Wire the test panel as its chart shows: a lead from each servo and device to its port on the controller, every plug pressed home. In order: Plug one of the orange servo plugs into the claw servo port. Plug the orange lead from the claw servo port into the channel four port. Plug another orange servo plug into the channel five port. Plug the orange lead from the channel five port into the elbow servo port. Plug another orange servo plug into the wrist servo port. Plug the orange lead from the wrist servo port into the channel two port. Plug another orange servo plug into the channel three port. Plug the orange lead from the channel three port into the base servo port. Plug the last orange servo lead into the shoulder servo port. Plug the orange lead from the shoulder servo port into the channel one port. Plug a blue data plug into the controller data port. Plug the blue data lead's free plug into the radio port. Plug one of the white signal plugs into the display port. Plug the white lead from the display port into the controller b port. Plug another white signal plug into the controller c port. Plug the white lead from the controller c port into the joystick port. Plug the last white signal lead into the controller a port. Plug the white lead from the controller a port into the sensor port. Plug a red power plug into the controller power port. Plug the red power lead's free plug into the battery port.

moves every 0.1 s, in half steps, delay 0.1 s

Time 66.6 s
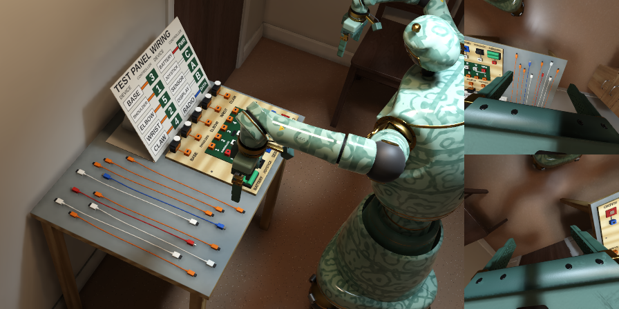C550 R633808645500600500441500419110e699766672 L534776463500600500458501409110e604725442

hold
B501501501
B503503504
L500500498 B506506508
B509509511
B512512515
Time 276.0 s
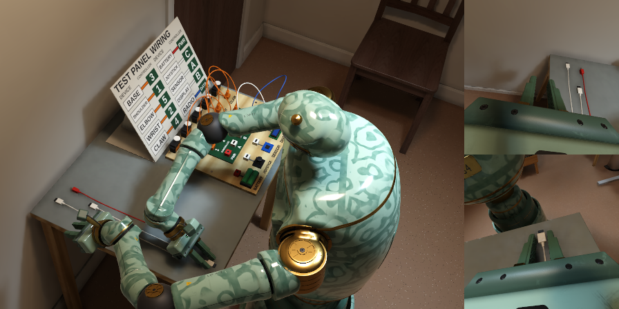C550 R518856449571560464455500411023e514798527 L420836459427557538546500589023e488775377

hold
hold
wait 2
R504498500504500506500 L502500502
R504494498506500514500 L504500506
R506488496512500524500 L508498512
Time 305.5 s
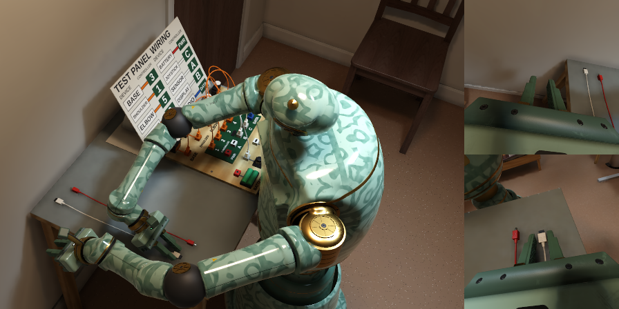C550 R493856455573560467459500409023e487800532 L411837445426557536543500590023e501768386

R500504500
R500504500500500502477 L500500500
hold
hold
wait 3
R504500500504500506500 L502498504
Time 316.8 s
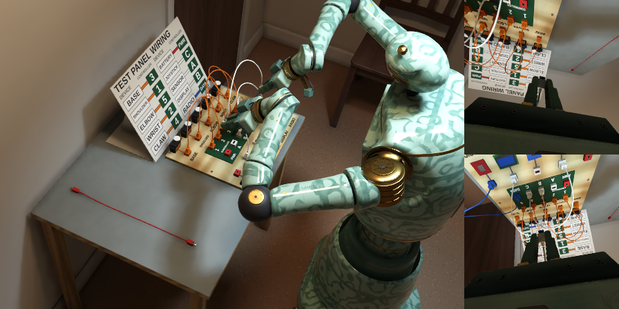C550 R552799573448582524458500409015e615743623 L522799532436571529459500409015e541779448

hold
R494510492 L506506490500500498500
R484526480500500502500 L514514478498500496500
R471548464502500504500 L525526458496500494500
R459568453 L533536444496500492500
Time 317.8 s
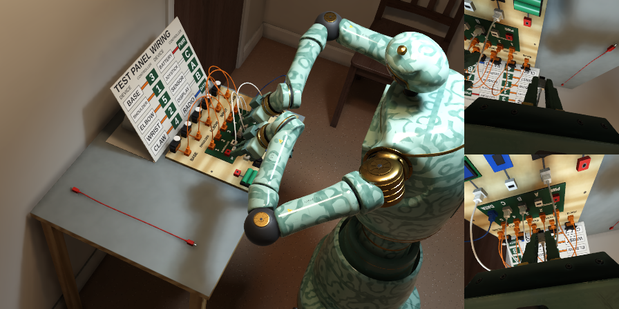C550 R538827562447581525458500409015e601761610 L531813517445580525460501408015e545783435

R488586504 L504530494496500492500
R496560502 L502514498
R502534500
R502514500
hold
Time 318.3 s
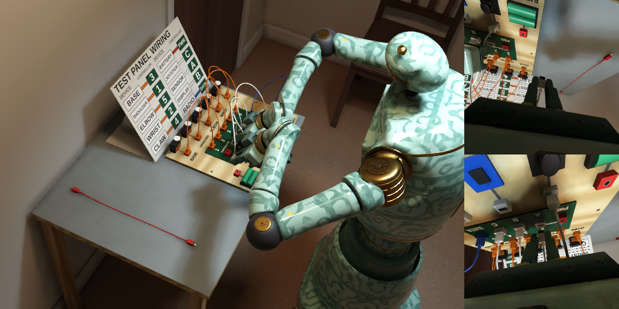C550 R535844562446580525458500409015e600775607 L532819515449583523460500408015e547786433

hold
R502500500
hold
hold
R502498502
L502498502
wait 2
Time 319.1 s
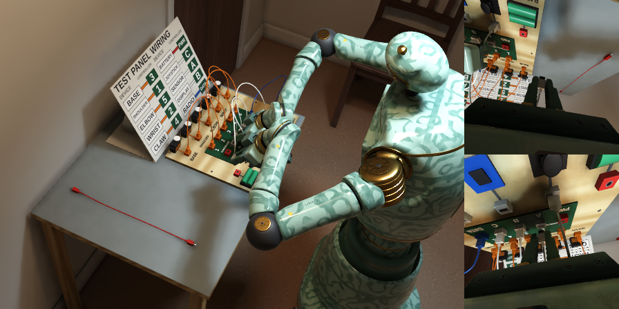C550 R536845563446580525458500409015e600775607 L532819515448583523460500408015e547786433

hold
R500504498
R498510498
R498510500
R498508502
R500506500
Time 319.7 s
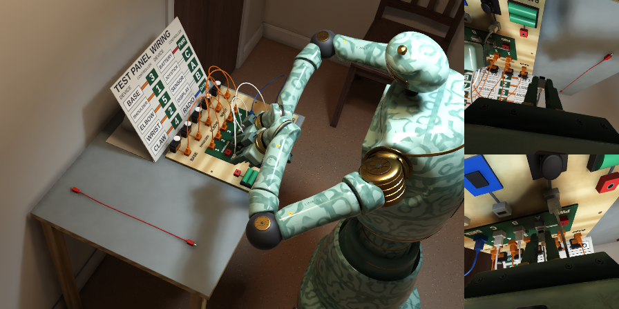C550 R535846562446580525458500409015e600777607 L532819515448583523460500408015e547786433

R502506500e498498496
R502506500
R502508500
R502512500
R502518500
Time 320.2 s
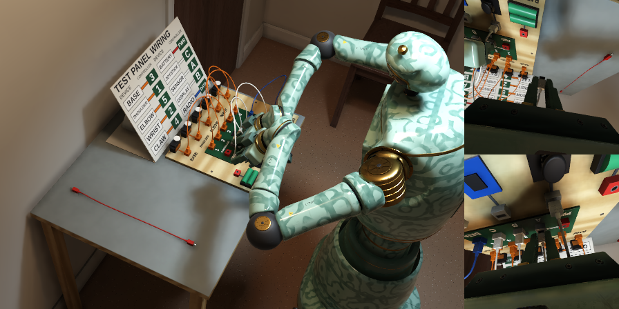C550 R535848563445580525458500409015e600777606 L532819515448583523460500408015e547786433

R502520500
R502518500
hold
hold
hold
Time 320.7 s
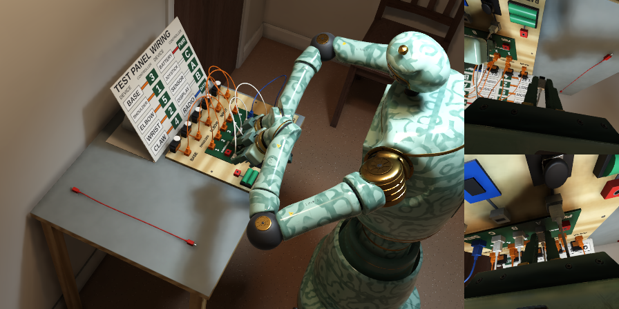C550 R535849562444579526458500409015e600778606 L532819515448583523460500408015e547786433

hold
hold
R502508500
R502502500498500498510
R502500500498500498508
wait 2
R502496500
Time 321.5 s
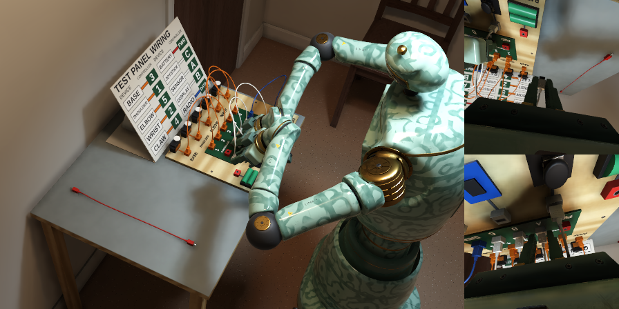C550 R535850562445580525458500409023e600778606 L532819516448583523460500408015e547786433

R508488498
R516476494
R526452496498500496500
R536428503498500492500e506444524
R540408513496502488500e513426536
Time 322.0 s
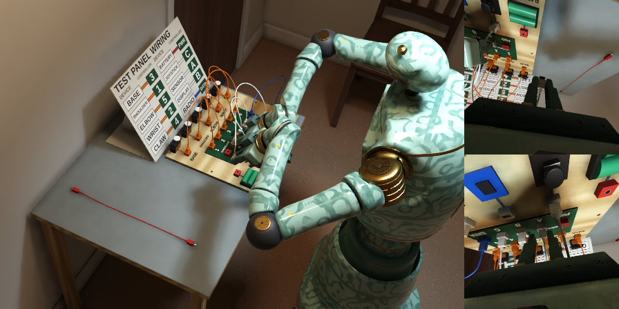C550 R538844562446581525458500409023e601775608 L532819515448583523460500408015e547786433

R542398525492502484500e523420542
R542396533492500482500
R539396537492500482500 L504500504
R539406543492502484500 L514502522
R541424555494502486500 L523502542
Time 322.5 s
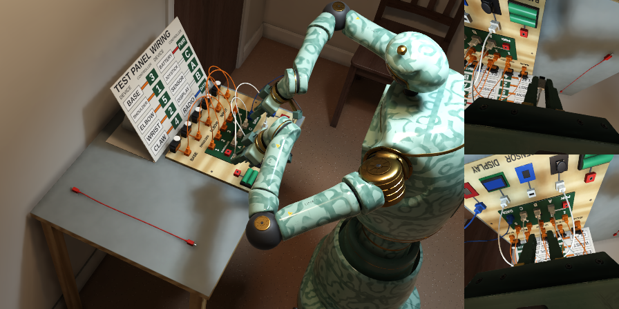C550 R549818568457588519458500409023e608755619 L532819516448583523460500408015e546786433

R541448571 L537506569
R541464581500500496500 L547508591
R541474585 L552508603
R541478587 L556508605
R541478589 L558510607
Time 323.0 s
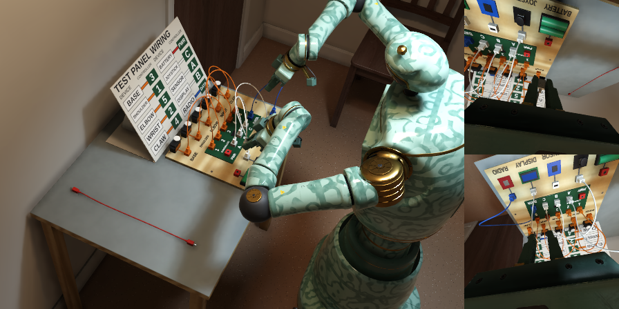C550 R560805586462591517458500409023e626748633 L542821535449583522460500408015e543788457

R539478585 L556510605
R537480577 L549518597502502502500e533516600
R533482568 L539530587e539528583
R523488548 L521556562
R512494526 L503578538
